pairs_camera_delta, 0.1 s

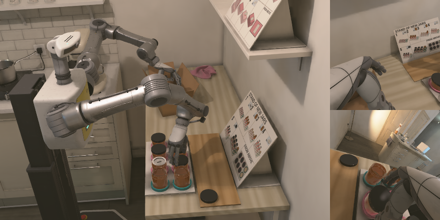R 70 217 1633, 6 88 47, -51 43 -74, 86, tips 10 0 134, 26 102 136, 7 102 135, -11 44 71. L 21 -127 1954, 9 98 18, -99 11 -8, 93, tips 10 4 134, 26 -105 136, 7 -106 135, -11 -43 71. Base. Camera 1101, -5 -86 -50

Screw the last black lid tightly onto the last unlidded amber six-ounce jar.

R: position x=-1 y=-27 z=-18 rotation rx=-0.1 ry=-0.9 rz=-0.5 grip=-1 thumb thumb_x=+0 thumb_y=+0 thumb_z=+0 index index_x=+0 index_y=+0 index_z=+0 middle middle_x=+0 middle_y=+0 middle_z=-1 ring ring_x=+0 ring_y=+0 ring_z=+1 | L: position x=-1 y=+0 z=+0 thumb thumb_x=+0 thumb_y=+0 thumb_z=+0 middle middle_x=+0 middle_y=-1 middle_z=+0 ring ring_x=+0 ring_y=+0 ring_z=+0 | base forward=+0 left=+0 turn_left=+0.0
